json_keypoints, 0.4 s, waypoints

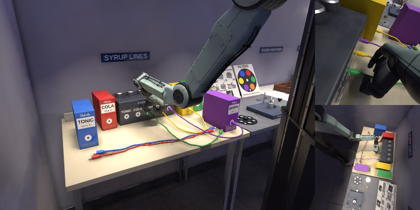R 504 -487 919, 29 -17 -94, -82 -54 -16, 14, tips 22 33 129, 23 80 130, 8 52 90, -13 48 80. Base. Camera 193 595 1364, 24 -91 -33, -97 -25 -1
{"arm": {"points": [468.6, -466.6, 1031.9, 517.5, -478.1, 921.6, 489.9, -496.4, 916.4], "thumb": [22.1, 33.3, 128.8], "index": [23.1, 79.6, 130.4], "middle": [8.1, 52.2, 89.6], "ring": [-13.5, 48.4, 79.5]}, "base": [0.0, 0.0, 0.000]}

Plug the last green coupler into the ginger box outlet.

{"arm": {"points": [421.3, -439.5, 1087.8, 445.6, -434.3, 969.2, 427.5, -462.7, 969.1], "thumb": [22.2, 33.4, 128.8], "index": [23.2, 80.1, 130.6], "middle": [8.1, 52.3, 89.8], "ring": [-13.5, 48.4, 79.6]}}
